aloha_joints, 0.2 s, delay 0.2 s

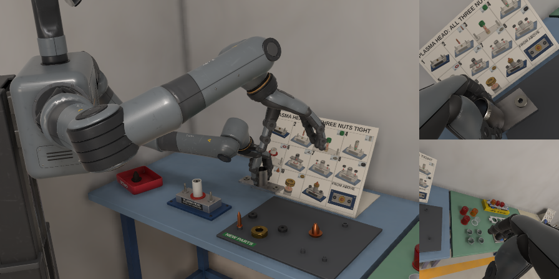R joints 49 92 -32 109 -99 71 -145, 544 -269 439, 0 0 -100, 100 0 0, 96, tips 17 -13 122, 29 106 123, 6 107 125, -18 107 121. L joints 21 29 -37 91 0 -84 81, 602 234 119, -1 0 -100, -76 -65 1, 34, tips 17 -22 123, 26 -72 125, 6 -72 124, -13 -42 57. Torso joints 817. Camera 231 -1270 853, 13 93 -35, 98 -16 -7
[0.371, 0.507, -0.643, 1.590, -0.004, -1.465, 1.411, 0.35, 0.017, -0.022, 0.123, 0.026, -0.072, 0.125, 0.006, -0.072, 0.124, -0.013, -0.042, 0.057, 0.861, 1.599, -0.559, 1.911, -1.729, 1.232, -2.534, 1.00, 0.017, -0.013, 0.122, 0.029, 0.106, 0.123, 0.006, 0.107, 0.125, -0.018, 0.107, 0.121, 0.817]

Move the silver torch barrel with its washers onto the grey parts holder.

[0.649, 0.303, -0.725, 1.048, 0.012, -1.255, 1.454, 0.20, 0.019, -0.042, 0.118, 0.025, -0.061, 0.122, 0.006, -0.062, 0.121, -0.013, -0.041, 0.058, 0.859, 1.602, -0.558, 1.912, -1.726, 1.230, -2.534, 1.00, 0.017, -0.013, 0.122, 0.029, 0.106, 0.124, 0.006, 0.107, 0.125, -0.018, 0.107, 0.121, 0.817]
